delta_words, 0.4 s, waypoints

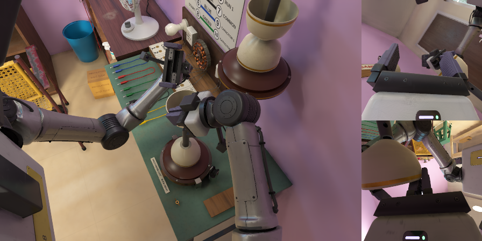R -23 499 352, -74 59 32, -40 0 -92, 5. L -40 464 496, -14 -71 -69, -15 71 -69, 94. Base. Camera 866, -1 83 56, 100 2 0

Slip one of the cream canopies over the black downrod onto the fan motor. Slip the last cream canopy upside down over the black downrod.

R down 17 tipaway 0 close 5 L right 0 B500500500
